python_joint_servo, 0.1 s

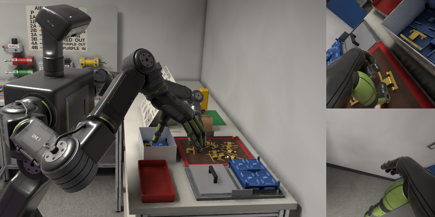R joints 91 42 -54 114 -110 109 -119, 461 -169 363, 0 0 -100, 100 0 0, 96, tips 15 -12 123, 21 106 124, 4 106 125, -13 107 122, -28 104 102. L joints 60 73 -78 51 133 -83 -111, 396 538 41, 1 -4 -100, -21 98 -4, 14, tips 17 -26 107, 17 -68 108, 6 -43 74, -10 -40 66, -21 -39 60. Torso joints 469. Base. Camera 612 -1026 754, -21 92 -33, 97 24 5
right.servo_j([1.597, 0.734, -0.939, 1.996, -1.921, 1.907, -2.085])
right.gripper.move(0.096)
right.move_thumb(0.015, -0.012, 0.123)
right.move_index(0.021, 0.106, 0.124)
right.move_middle(0.004, 0.106, 0.125)
right.move_ring(-0.013, 0.107, 0.122)
right.move_little(-0.028, 0.104, 0.102)
left.servo_j([1.050, 1.273, -1.364, 0.882, 2.316, -1.448, -1.930])
left.gripper.move(0.014)
left.move_thumb(0.017, -0.026, 0.107)
left.move_index(0.017, -0.068, 0.108)
left.move_middle(0.006, -0.043, 0.074)
left.move_ring(-0.010, -0.040, 0.066)
left.move_little(-0.021, -0.039, 0.060)
torso.move(0.469)
base.move(0.000, 0.000, 0.000)

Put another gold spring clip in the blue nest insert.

left.servo_j([1.039, 1.267, -1.364, 0.871, 2.318, -1.441, -1.941])
left.move_thumb(0.018, -0.027, 0.107)
